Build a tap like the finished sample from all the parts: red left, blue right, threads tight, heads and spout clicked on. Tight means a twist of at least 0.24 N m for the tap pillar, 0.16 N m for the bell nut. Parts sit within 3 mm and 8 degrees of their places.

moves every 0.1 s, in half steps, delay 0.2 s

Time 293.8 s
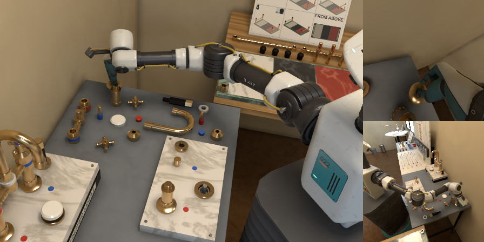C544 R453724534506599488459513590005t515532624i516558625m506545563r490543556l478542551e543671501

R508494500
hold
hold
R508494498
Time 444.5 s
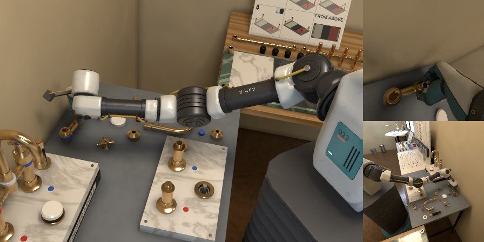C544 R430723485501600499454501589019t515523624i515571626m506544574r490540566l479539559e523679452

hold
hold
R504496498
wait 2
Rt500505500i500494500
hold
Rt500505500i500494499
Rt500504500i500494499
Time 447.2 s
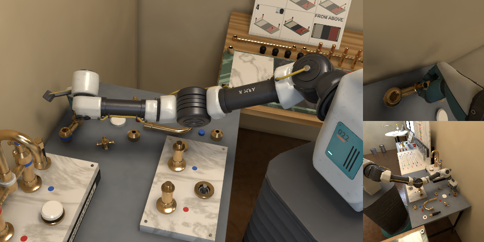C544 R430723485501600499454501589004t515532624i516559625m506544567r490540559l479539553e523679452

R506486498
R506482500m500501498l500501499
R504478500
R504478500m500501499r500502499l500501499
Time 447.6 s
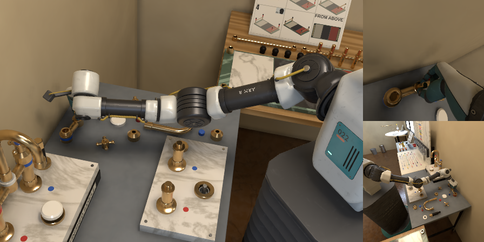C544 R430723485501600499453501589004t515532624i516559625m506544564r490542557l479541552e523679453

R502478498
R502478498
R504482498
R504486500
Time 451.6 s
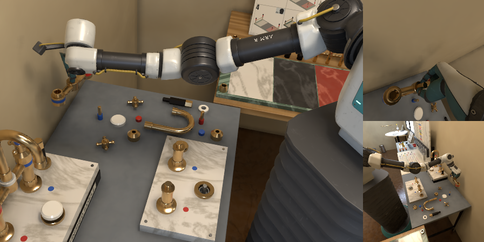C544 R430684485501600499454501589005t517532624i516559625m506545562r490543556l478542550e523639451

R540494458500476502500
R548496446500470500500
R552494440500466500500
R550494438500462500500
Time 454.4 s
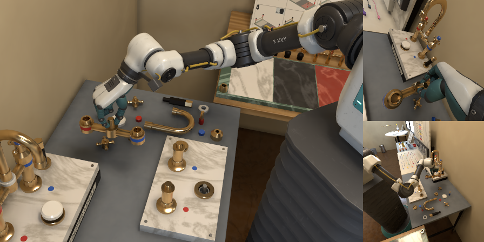C544 R467686439500600501413501450004t515533624i516559625m506545562r490543556l478542550e557652489

R528496480498464500500
R530494478498464500500
R530492478500462500500
R528490478500462500500
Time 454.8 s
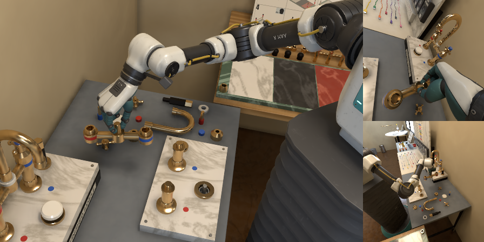C544 R471687436500600501426501432004t515533624i516559625m506545562r490543556l478542550e557648493

R526492476500464500500
R524492476500464500500
R526494476500464498500
R526492478500464498500
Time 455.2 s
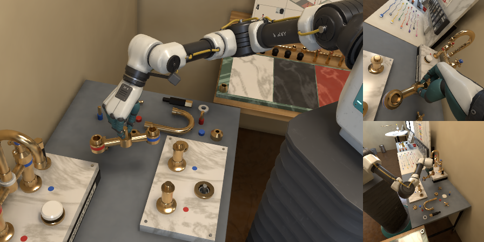C544 R477686431500600501448500414004t515533624i516559625m506545562r490543556l478542550e556647493

R528492478500464500500
R530492478500464500500t503519494
R530494480500464500500
R532494482500464500500
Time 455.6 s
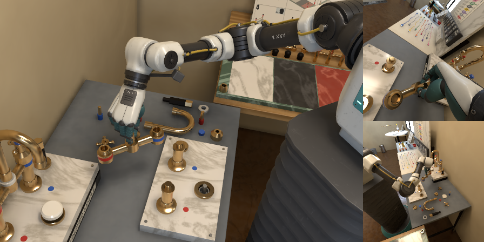C544 R482686427500600501471501404004t515533624i516559625m506545562r490543556l478542550e555649491

R534494486500464500500
R538494488500462500500
R540494490500462498500
R542494492500464498500
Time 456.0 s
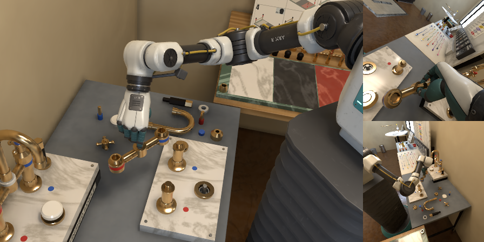C544 R487686424500600501493501400004t516533624i516559625m506545562r490543556l478542550e554651488

R546494494500464500500
R550496496500464500500
R550494496500464500500
R548494496500464498500
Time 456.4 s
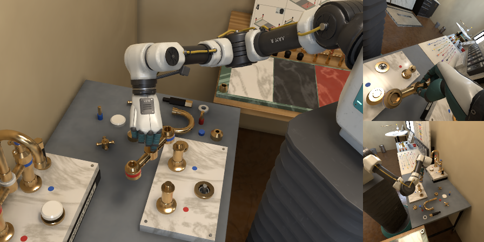C544 R496687423500600501521501402004t516533624i516559625m506545562r490543556l478542550e554652487

R544494496500464498500
R540494496500466500500
R536494496500470500500
R528496496500480500500
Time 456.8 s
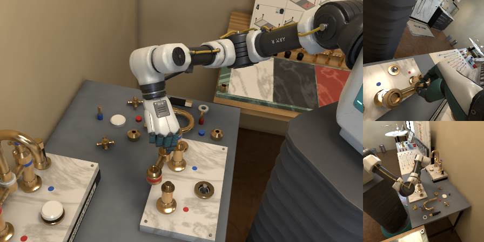C544 R505687423500600500545500411004t516533624i516559625m506545562r490543556l478542550e555653487

R518496496500488500500
R510494498500494500500
hold
hold
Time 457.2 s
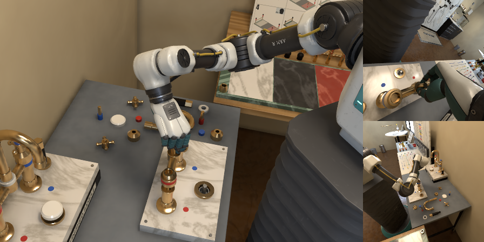C544 R510687422500600500558500418004t516533624i516559625m506545562r490543556l478542550e555654486

hold
hold
R502494498
hold
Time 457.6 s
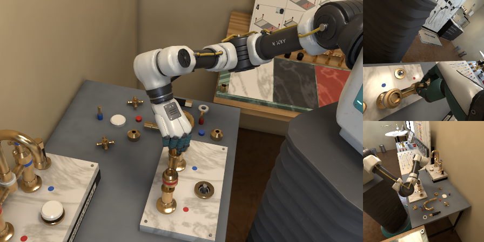C544 R511687422500600500559500419004t516533624i516559625m506545562r490543556l478542550e555654486

R500496498
R500496496
hold
R502494498
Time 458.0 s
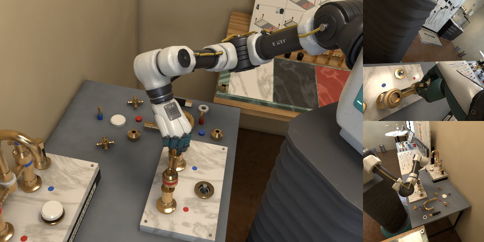C544 R511687422500600500559500419004t516533624i516559625m506545562r490543556l478542550e555654485

hold
hold
hold
hold
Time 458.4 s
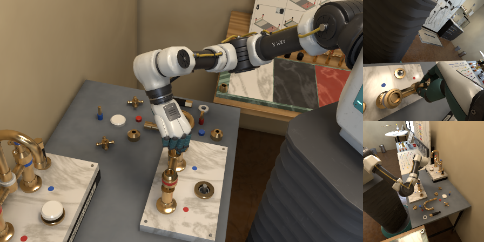C544 R510687422500600500559500419004t516533624i516559625m506545562r490543556l478542550e555655485

hold
hold
R502496500
R504498500498502502500
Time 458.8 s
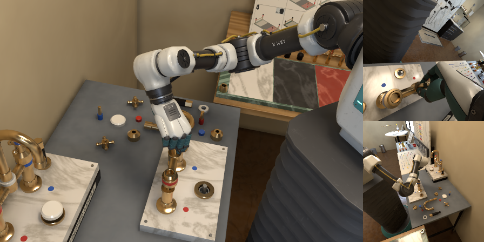C544 R511687422500600500559500419004t516533624i516559625m506545562r490543556l478542550e555655485

R506500502498502504500
R506500502496502506500
R504500502496504508500
R504502502496504506500
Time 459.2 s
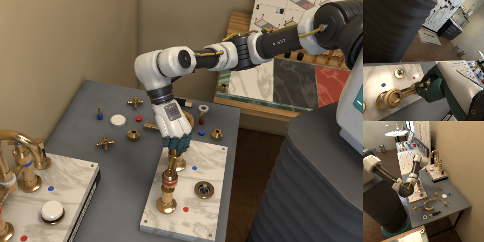C544 R511688422499600499558500419004t516533624i516559625m506545562r490543556l478542550e556653487

R504502502496502506500
R504500500498502504500
R504498500498502502500
hold
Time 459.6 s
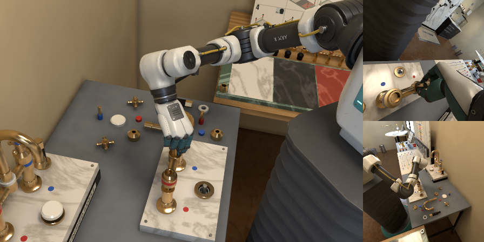C544 R511690423494600497557500418004t516533624i516559625m506545562r490543556l478542550e558650492

hold
hold
hold
hold
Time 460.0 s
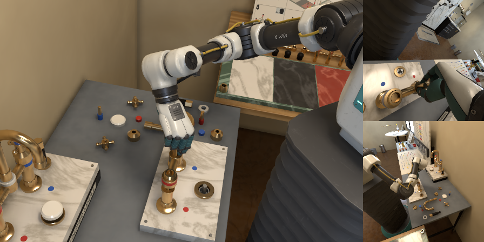C544 R511690423494600496556500417004t516533624i516559625m506545562r490543556l478542550e559648494

hold
hold
R500496494500500502500
R500496492498500504500
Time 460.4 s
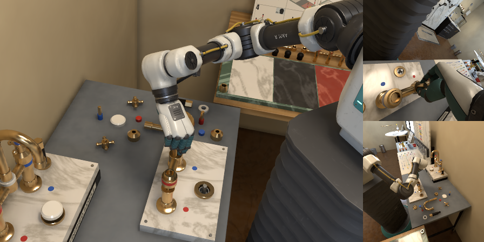C544 R511690423494600496556500417004t516533624i516559625m506545562r490543556l478542550e559648494

R500496494t503519493
R500496498
R500496498
hold
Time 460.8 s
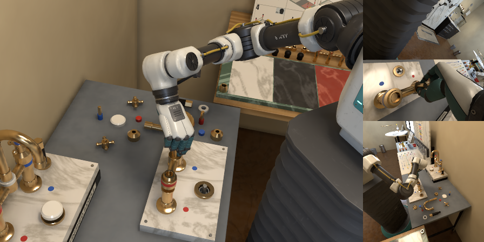C544 R511690423492600495556500417004t516533624i516559625m506545562r490543556l478542550e559649493

hold
hold
hold
R504496498500494502500
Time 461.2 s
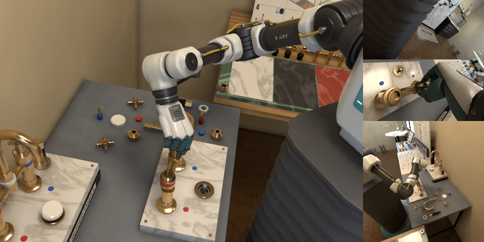C544 R511691423492600495556500417004t517533624i516559625m506545562r490543556l478542550e559649493

R504496496500490504500
hold
R502494498
R502498498
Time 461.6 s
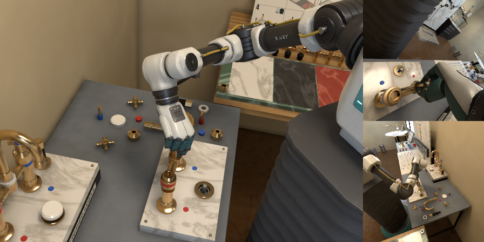C544 R511691423491599494559501419004t517533624i516559625m506545562r490543556l478542550e559650492

R502500498
R502500498
R502500498
hold
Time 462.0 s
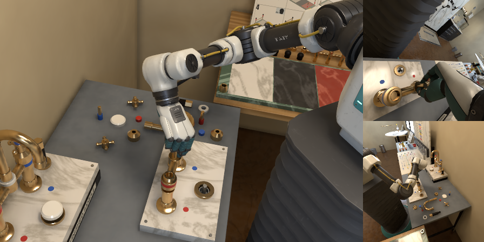C544 R511692423491599494559501420004t517533624i516559625m506545562r490543556l478542550e559651492

hold
hold
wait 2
R502496500498500498500
R500498500
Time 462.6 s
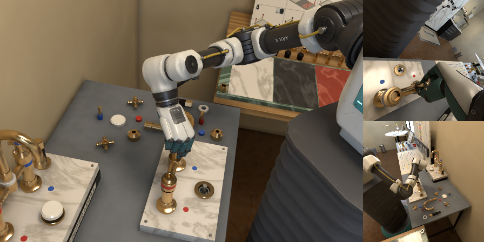C544 R511692423491599494559501420004t517533624i516559625m506545562r490543556l478542550e560651492

R500500500498500498500t501519493
R502500498
R502500498
R502500498
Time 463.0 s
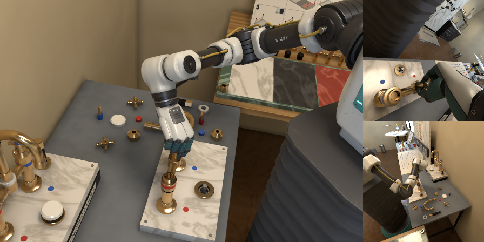C544 R511693423492599493559499420004t517533624i516559625m506545562r490543556l478542550e560651492

R502502498
R502504498
R502504496
R502502496
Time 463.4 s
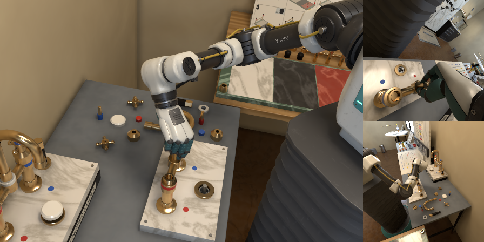C544 R511694423492599493559499420004t517533624i516559625m506545562r490543556l478542550e560652491

hold
hold
hold
hold
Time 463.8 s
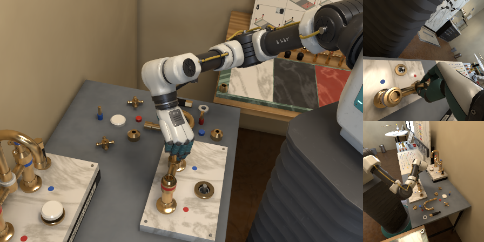C544 R511695423492599493559499420004t517533624i516558625m506545562r490543556l478542550e561653491

hold
R500504496t500510497i501491497
Rt501500500i500499500
Rt500498500i500502500
Rt500496500i500504500
Rt499491500i500512500m500500502r500499502l500499501
Rt498489500i499513500m500497504r500496504l501498505
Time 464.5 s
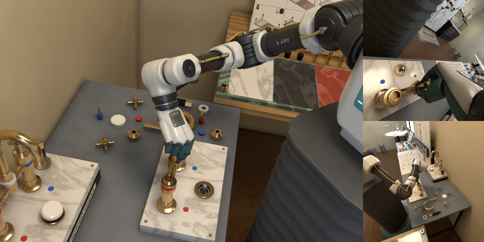C544 R511696423492599493560499420008t517530624i516560625m506545562r490543556l478542550e561654490

Rt499493500i499509500m500500505r500499505l500498504
Rt499498500m500500506r500499503l501498504
Rm500500506r500500506l500499504
Rm500500506
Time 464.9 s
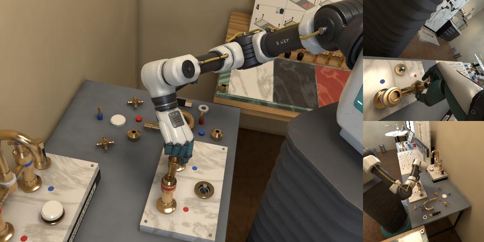C544 R511696423492599493559499420022t516520624i516572625m506543566r490541559l478540554e561654490

Rm500499504r500499505l500501503
Rm500500502r500500502l501500502
Rm500500501
hold
hold
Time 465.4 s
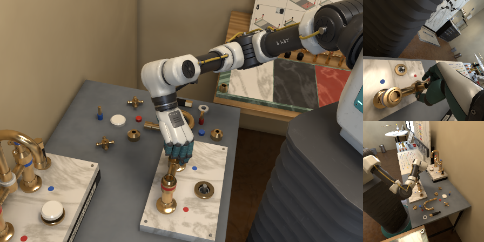C544 R511696423492599493559499420022t515521624i515572625m506543574r490540566l479539559e561654490

R502486498t500503500i500499500
R502474500t500509498i500493499m500500499r500500498l500500499
R498454502500502500500t500503500i500498500m500500501r500500499l500501500
R492442500500508498500t500510498i501491498m500500498r500500498l500500499
R476452500500520496500t500500501i500499500m500500501r500500501l500500501
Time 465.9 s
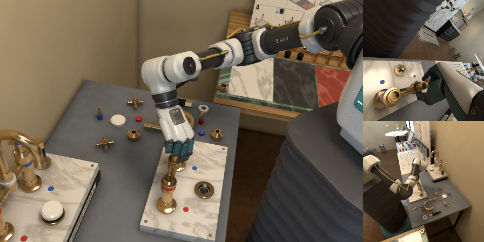C544 R511693423492599493559499420015t515526624i515569625m506544573r490540565l479539559e560652491

R462476500502532496500t501508499i501492499m500500498r500500499l500500499
R454496502502538494500t500494501i499504501m500500502r500500502l500500501
R454504502502540494500i499504501r500500501
R454504502502540494500
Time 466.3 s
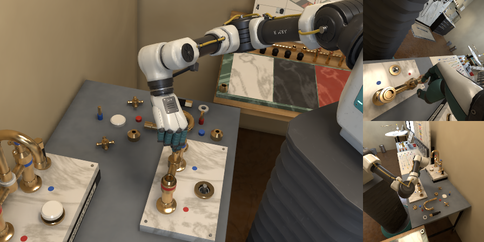C544 R507685423493600495549499413010t515530624i516565624m507543573r490540565l479539559e556644495

R454504500504538496500
R452502500504538496500
R452502500502538496500
R452500500502540496500
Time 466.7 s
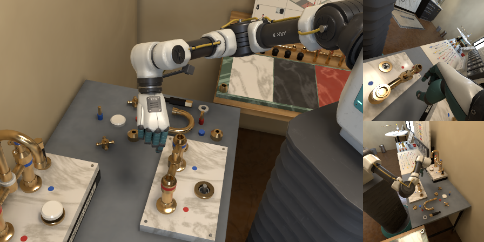C544 R498687424496600498524499403017t515524624i515569625m507544575r490540566l479539560e555646493

R452500502502540496500
R456500508502540498500
R462502514502540500500
R470506520502540500500
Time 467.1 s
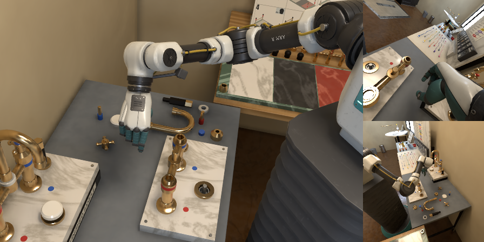C544 R488687425500600500497500400017t515524624i515569625m507544575r490540566l479539560e554650489

R474506524500540500500
R476508526500540500500
R476508526500540502500
R474508526502538502500
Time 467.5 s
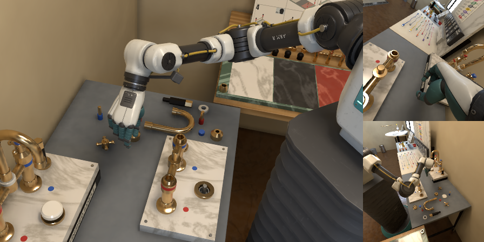C544 R481689429501600500466500406017t515524624i515569625m507544575r490540566l479539560e555649490

R472508526502538502500
R470510526500540500500
R472510526500540500500
R472508524500540500500
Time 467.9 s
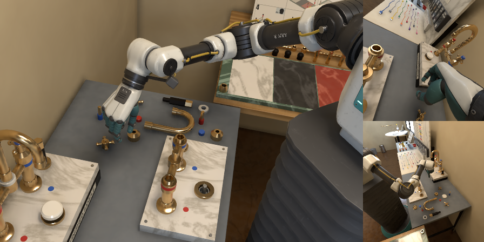C544 R475691435500600501442501418017t515524624i515569625m507544575r490540566l479539560e557648493

R474508524502540502500
R474508524502540502500
R472510522500540500500
R474510524500540500500
